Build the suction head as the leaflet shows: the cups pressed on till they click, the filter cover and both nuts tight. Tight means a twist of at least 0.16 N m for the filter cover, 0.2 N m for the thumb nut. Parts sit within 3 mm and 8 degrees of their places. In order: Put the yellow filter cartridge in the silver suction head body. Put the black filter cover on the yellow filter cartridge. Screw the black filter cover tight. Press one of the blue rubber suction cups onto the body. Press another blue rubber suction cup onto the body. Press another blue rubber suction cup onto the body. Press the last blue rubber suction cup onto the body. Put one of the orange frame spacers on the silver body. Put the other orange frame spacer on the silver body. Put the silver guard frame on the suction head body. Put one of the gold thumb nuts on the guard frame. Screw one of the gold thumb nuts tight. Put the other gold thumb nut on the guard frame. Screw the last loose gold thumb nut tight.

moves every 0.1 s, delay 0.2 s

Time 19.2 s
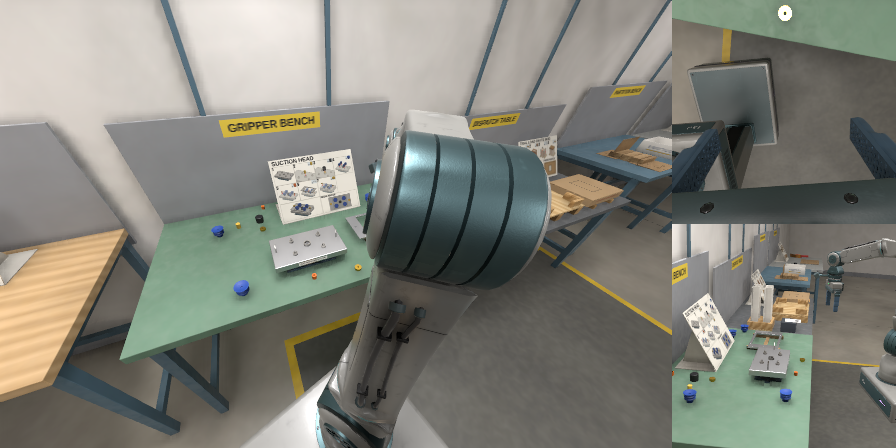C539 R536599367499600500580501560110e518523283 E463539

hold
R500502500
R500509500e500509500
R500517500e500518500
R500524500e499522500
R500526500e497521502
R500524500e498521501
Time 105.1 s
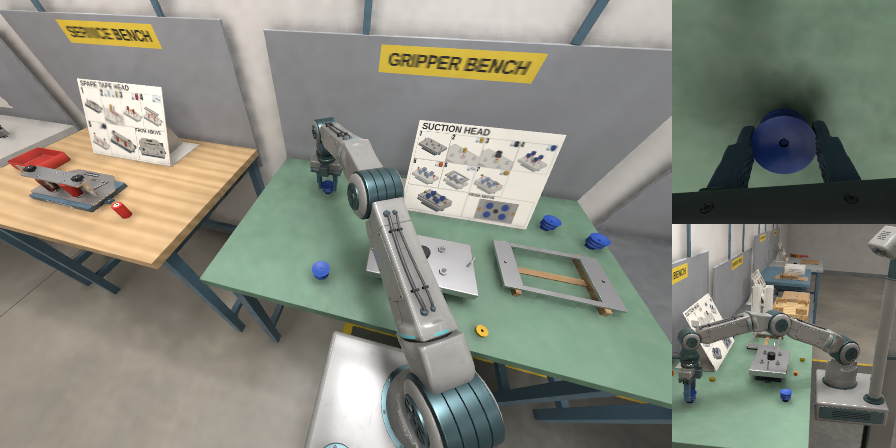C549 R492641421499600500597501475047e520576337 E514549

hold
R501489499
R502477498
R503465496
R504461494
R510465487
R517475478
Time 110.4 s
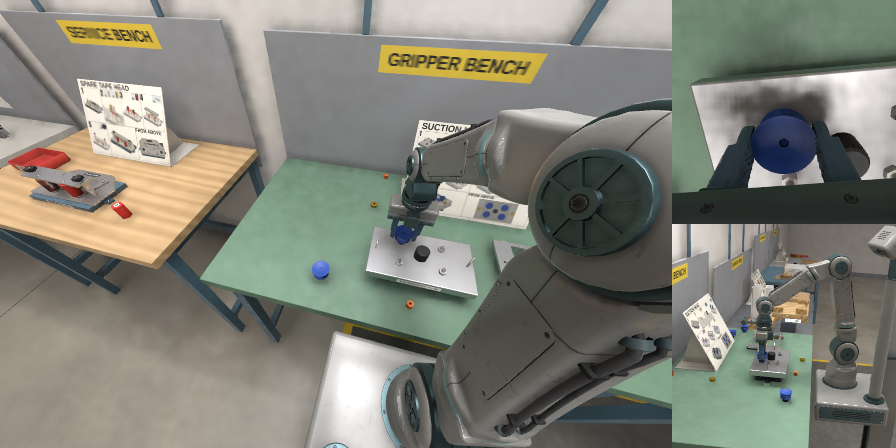C549 R547623346499600501597501475047e545521271 E514549

hold
R500505501
R500506500
R500507500
R500508500
R500509500
R500510500
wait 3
R500507500
R500504500
R500502501
R500500501
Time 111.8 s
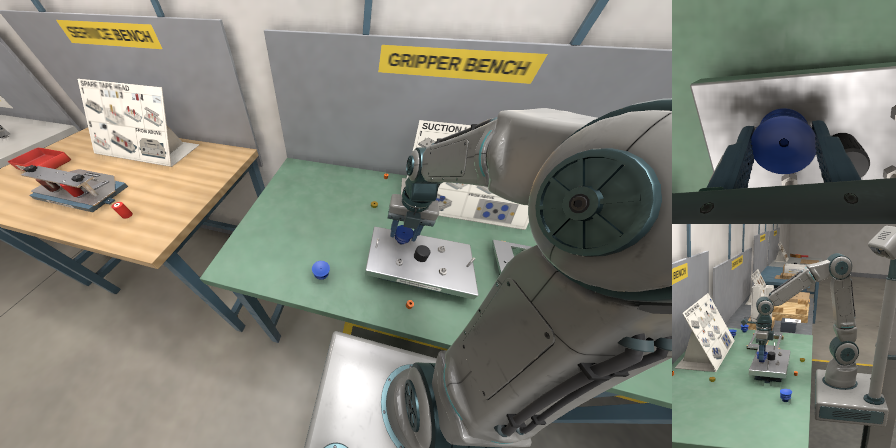C549 R547623347499600501597501475047e545521271 E514549

R500499501
R500498501
R500497501
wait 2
R500498501
R500499501500500500521
hold
R500500500
hold
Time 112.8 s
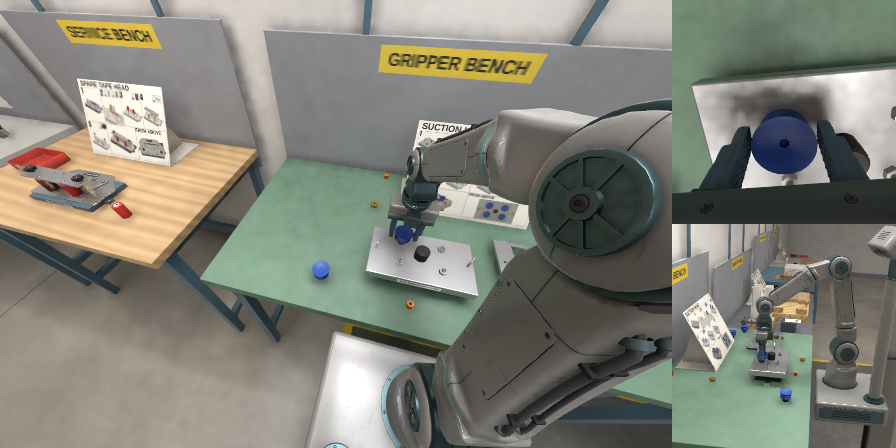C549 R547623346499600501597501476055e545521271 E514549

R500499500
R500489500
R501479500
R507472500501501500500
R516472500501502500500
R528478501501504499500
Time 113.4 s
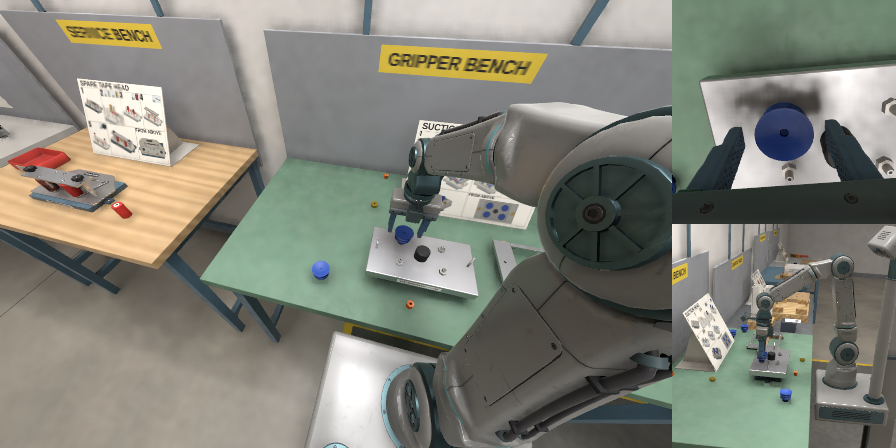C549 R547619347499600501597501476068e545520269 E514549

R538486502502505499500
R543495502502505499500
R545500500502505499500
R545502500502505498500
R546503500502505498500
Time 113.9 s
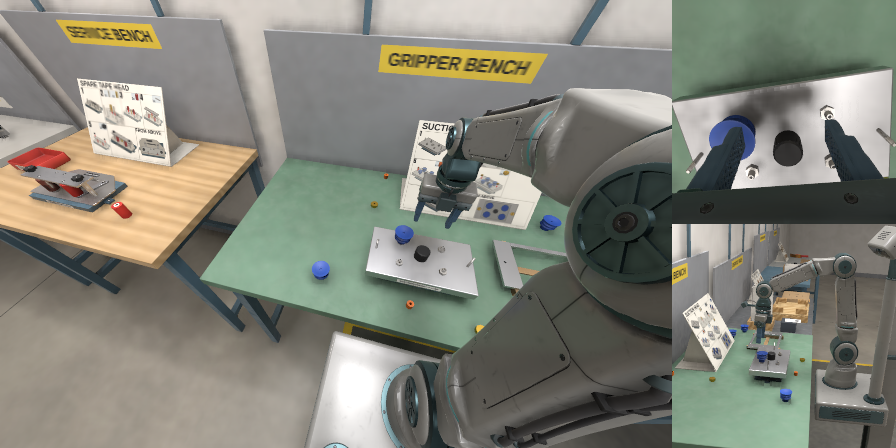C549 R565609347500600504595501468068e546520265 E514549

R546503499502505499500
R546504499502505499500
R546504499503505498500
R546505499503505498500
R545504499502505498500
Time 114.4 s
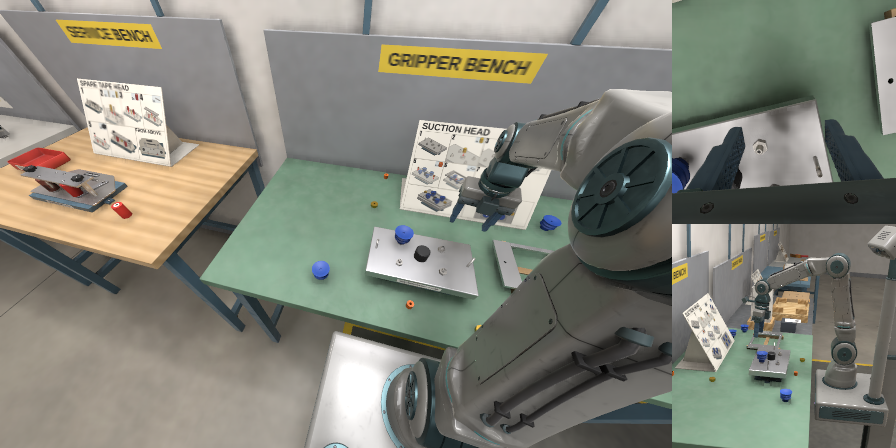C549 R587610347502600507592501460068e550520269 E514549

R544504500502505498500
R543504500502505498500
R543503499502505499500
R544503500502505499500
R545503501502505498500
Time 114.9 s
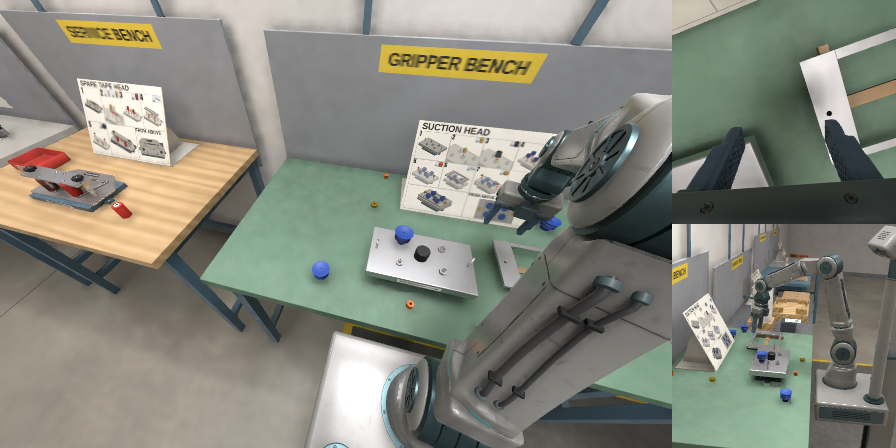C549 R611613346506599511588500452068e556523276 E514549

R545504500503505498500
R545504499503505498500
R545503499502505498500
R544503500502505498500
R544502499502505499500
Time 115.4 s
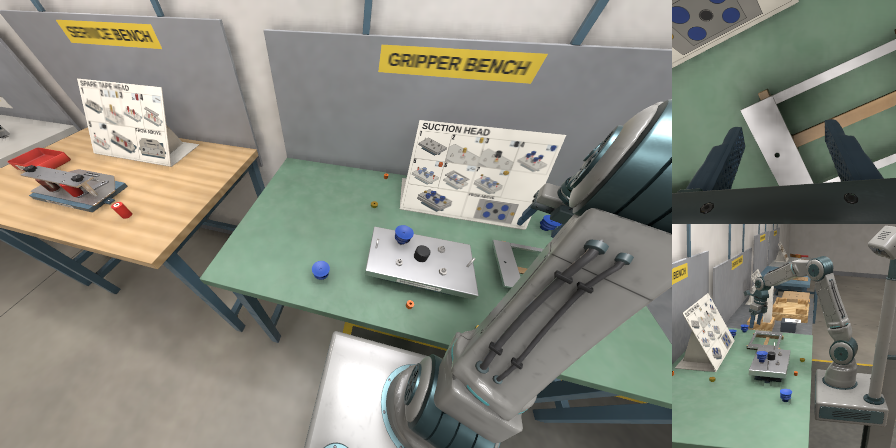C549 R635615346510598514583500444068e566527285 E514549

R545502499502505499500
R545503499503505498500
R544504499503505498500
R545503500502504498500
R546504503502504498500
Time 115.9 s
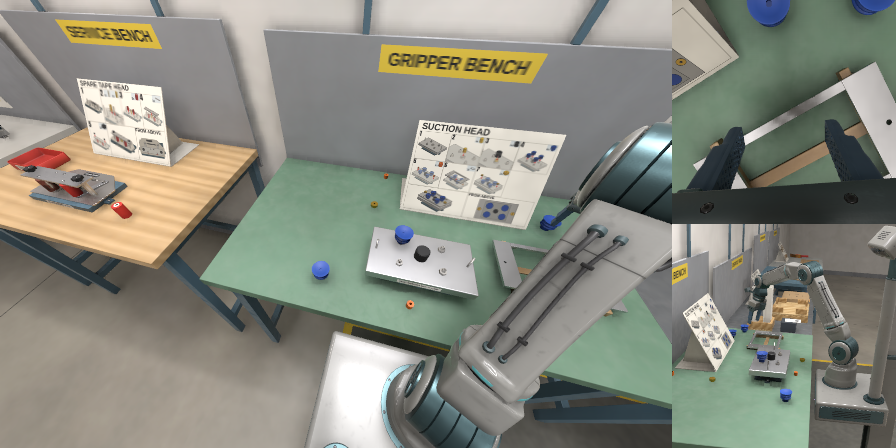C549 R661616345514598517577501436068e579534292 E514549

R545508505502504498500
R543511507502504499500
R542514508501503499500
R540516509501502498500
R537519510502502498500
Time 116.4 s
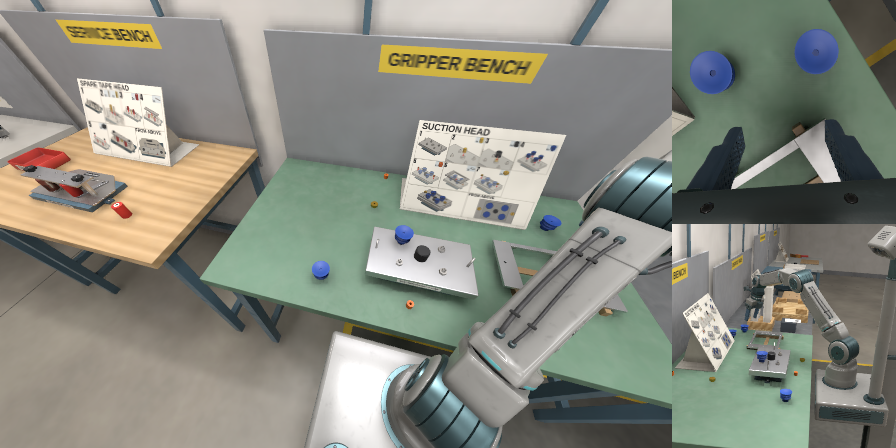C549 R685620347517597519572501431068e595547297 E514549

R533521510502502499500
R523520507501502499500
R511516505
R503510503
R501506501
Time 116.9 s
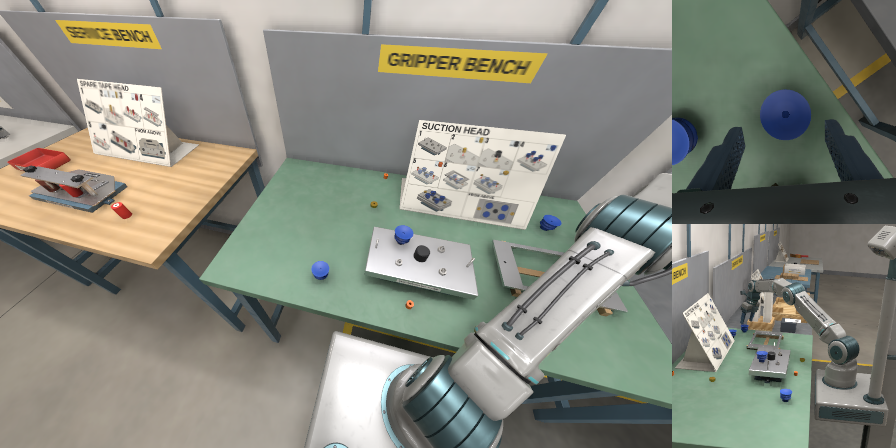C549 R701631352519596520570501428068e610566302 E514549

R501504501
hold
hold
hold
hold
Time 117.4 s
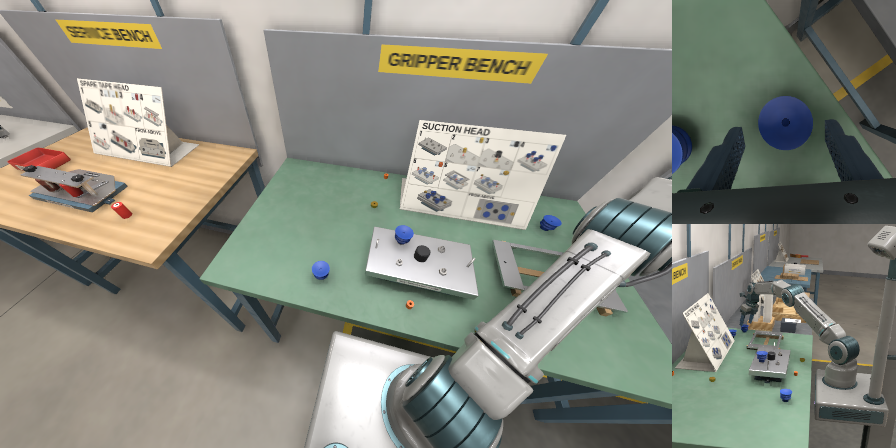C549 R702633352520596520570501428068e612568302 E514549

hold
R502504501
R504509503
R505515503
R505517503
R504514503
R502509502
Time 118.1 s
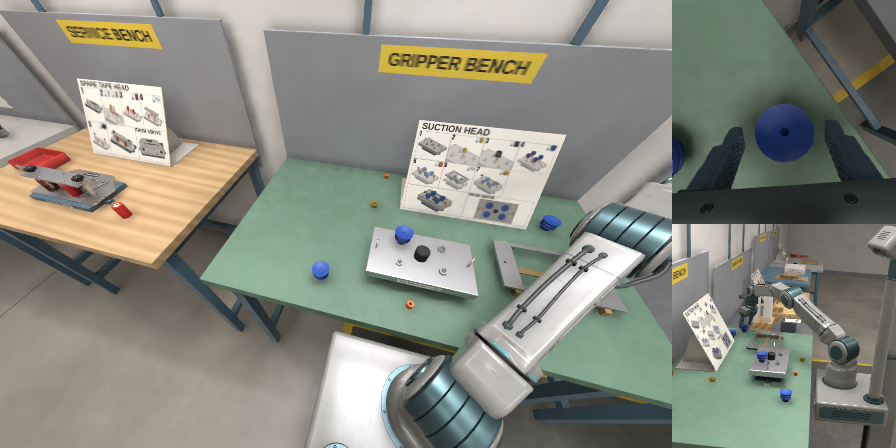C549 R703638353519596520570501428068e613571303 E514549

R501504501
hold
R500500500
R499500500500500500460
R500499500500500500460
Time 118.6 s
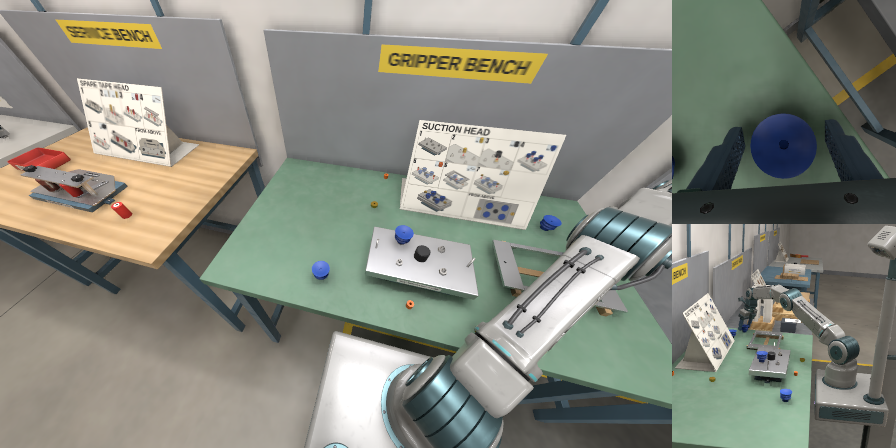C549 R704641354520596520570501428068e615574304 E514549

R500500500500500500460
R500500499500500500490
R500499500500500500490
R500499500500500500490
R500500500
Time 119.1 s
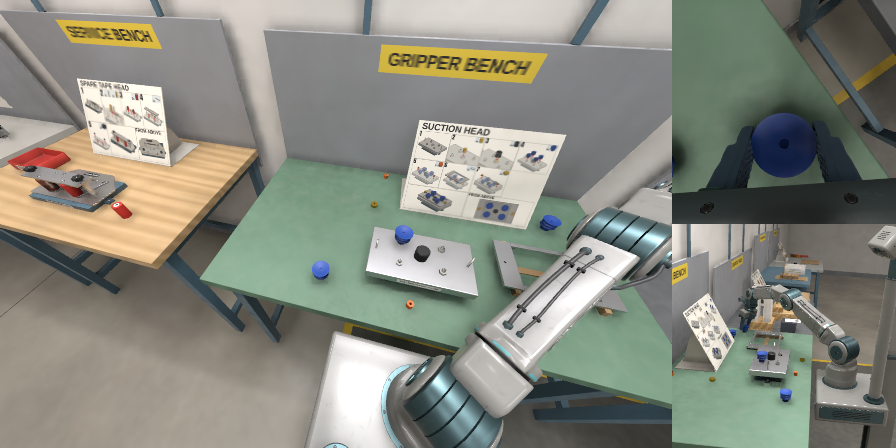C549 R704641354520596520570501428048e615574304 E514549

hold
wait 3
R498489499500499500500
R496476499
R492465499500499500500
R487464499500498500500
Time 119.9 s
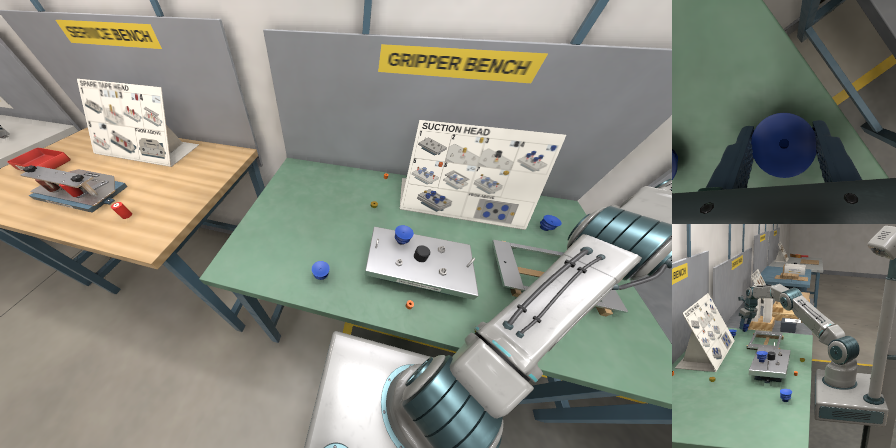C549 R704638354519596520570501429048e614573303 E514549

R475471497500496500500
R462481495500495500500
R455489495499495500500e463457495
R454492495499494501500
R455492495500494501500
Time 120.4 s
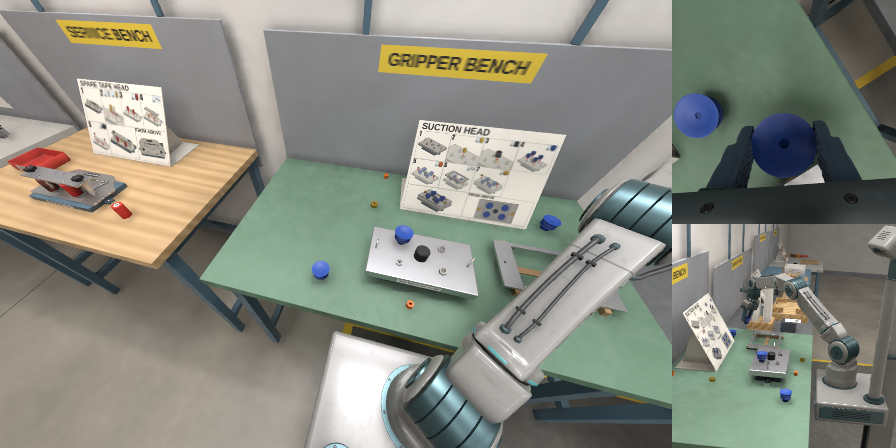C549 R694624353519596522574501432048e605558300 E514549

R455490495500494501500
R454490495499494500500
R454491495499494500500
R454492494500495501500
R454492493500495501500
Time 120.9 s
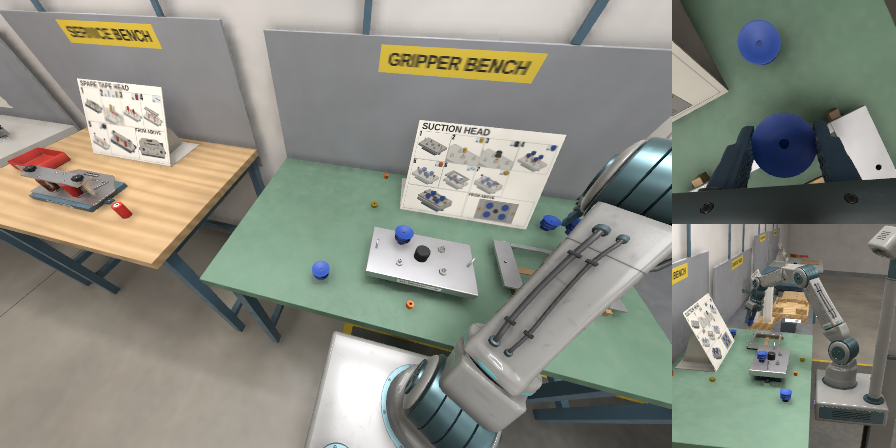C549 R667619350516596523581500442048e586539294 E514549

R455492494500494500500
R455491495500494500500
R455491496500494501500
R455490496499494501500
R455490496499494500500
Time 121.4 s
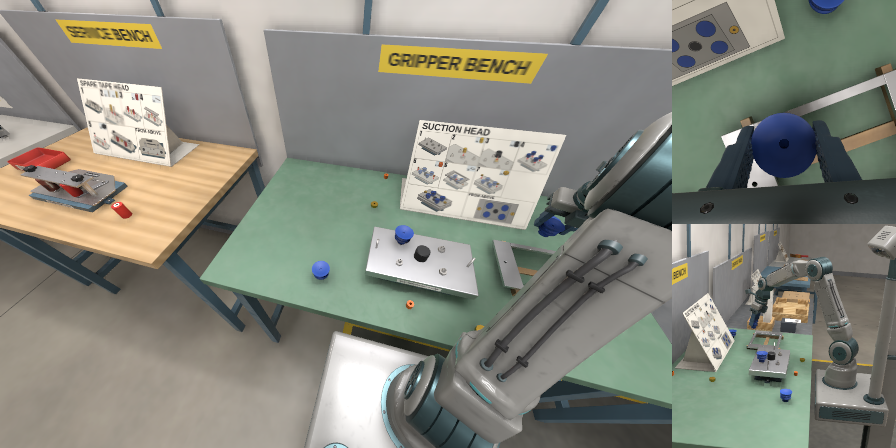C549 R642615347514596525587501450048e570528284 E514549

R455491496500494500500
R455492497500495501500
R455492497500495501500
R454495496500494500500
R453497495500494500500
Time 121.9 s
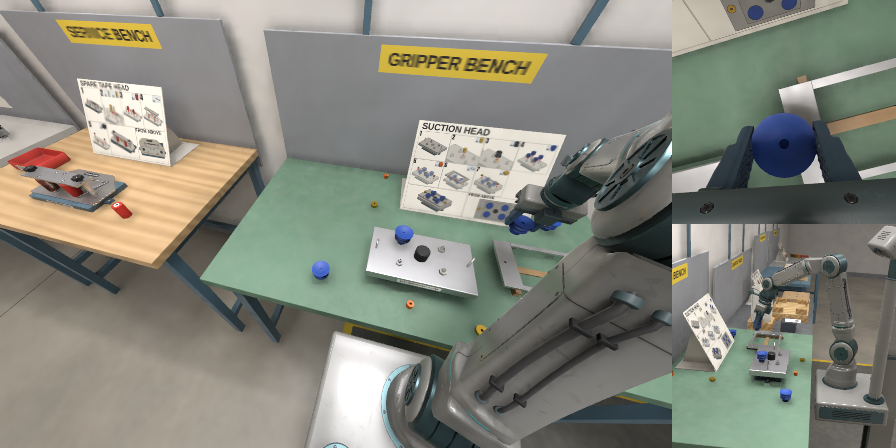C549 R618610345511596526591501460048e557522272 E514549

R454499495499494501500
R454500496499494501500
R453500495500494500500
R453499494500495500500
R456504494500496501500
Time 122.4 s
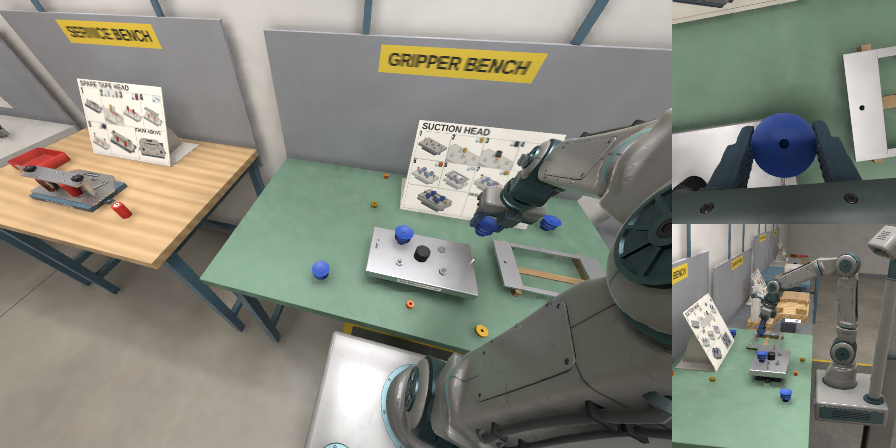C549 R593609343508596527595501470048e548519259 E514549

R463512495500497501500
R476516497
R489515499500499500500
R497512500
R499508499
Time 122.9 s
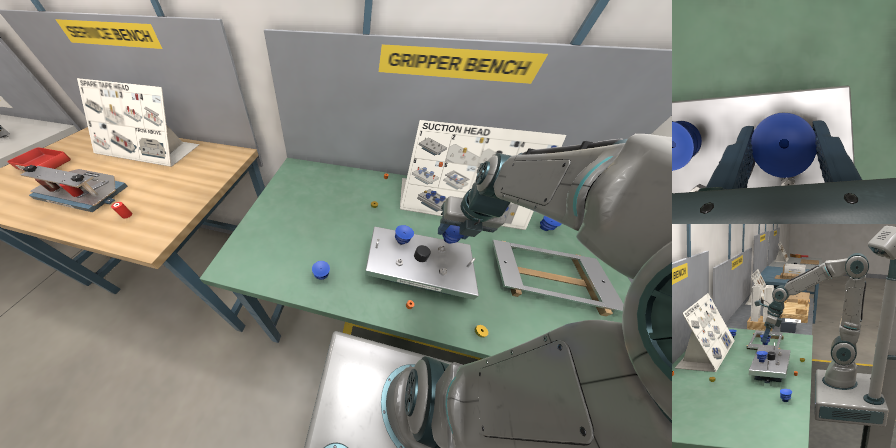C549 R575614341506596527597501475048e544519251 E514549

R499504499
hold
R500501500
hold
hold
hold
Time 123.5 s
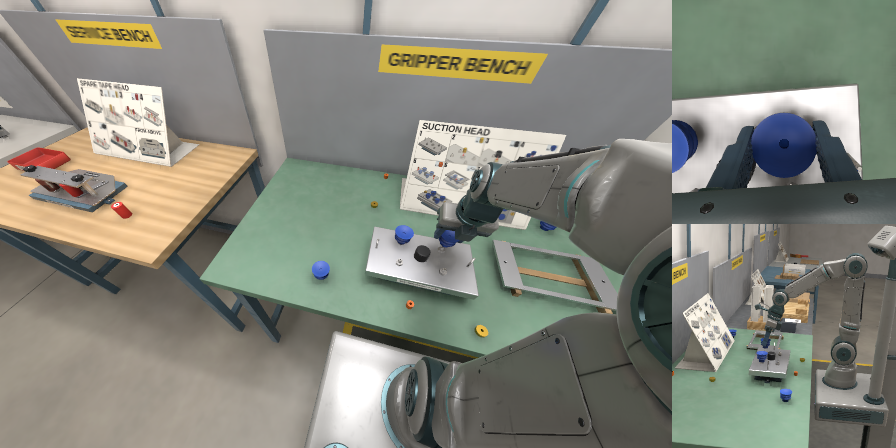C549 R574617340506596527597501476048e544519252 E514549

R500503500
R500506500
R500507500
R500506500
R500504500
R500503500
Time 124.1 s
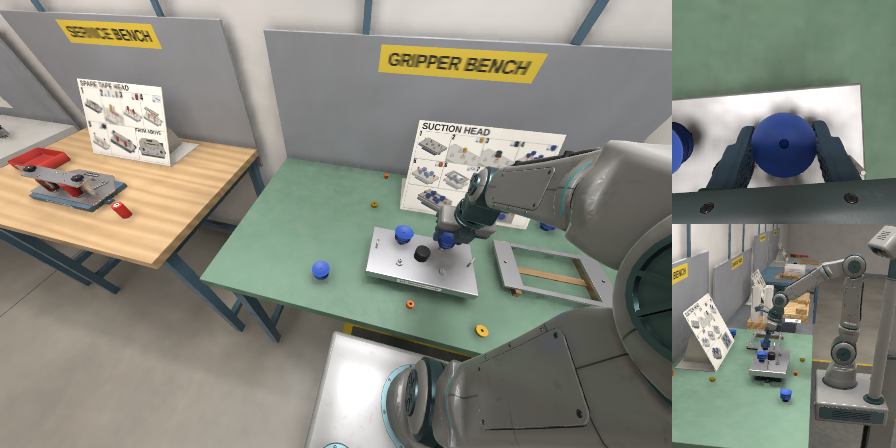C549 R574619340506596527597501476048e544519253 E514549

R500503500
R500503500
R500504500
R500505500
R501505500
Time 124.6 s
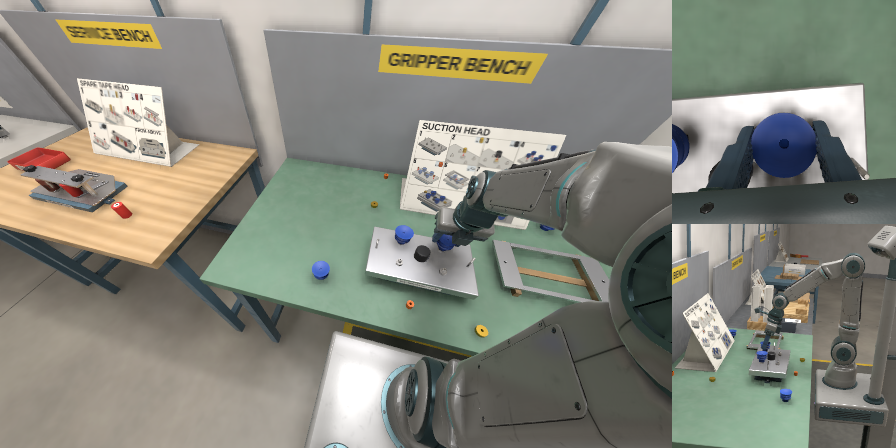C549 R574621340506596527597501476048e545519254 E514549

R500504500
R500504500
R500505500
R500505501
R500507501
